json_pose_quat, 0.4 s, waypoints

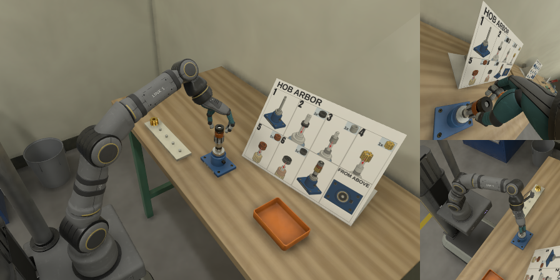R 536 18 167, 0 0 -100, 64 -77 0, 37, tips 13 14 105, 20 64 105, 5 64 105. Base. Camera 60 -607 781, 44 62 -65, 82 -57 1
{"arm": {"position": [0.536, 0.018, 0.167], "rotation": [0.000, 0.940, 0.341, 0.000], "gripper": 0.037, "thumb": [0.013, 0.014, 0.105], "index": [0.020, 0.064, 0.105], "middle": [0.005, 0.064, 0.105]}, "base": [0.000, 0.000, 0.000]}

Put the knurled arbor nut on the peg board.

{"arm": {"position": [0.536, 0.019, 0.166], "rotation": [0.001, 0.966, 0.259, 0.000], "middle": [0.005, 0.065, 0.105]}}
